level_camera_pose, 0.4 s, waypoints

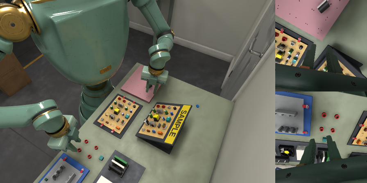R -220 663 270, 17 99 -2, 15 0 99, 26. L 74 690 553, -9 99 -9, 97 7 -23, 25. Base. Camera 1585, 1 79 62, 100 -1 0
R445666317517599498515500599026 L518672388491599491597507477025 B500500500

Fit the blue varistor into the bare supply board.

L557677388494598521599504510025
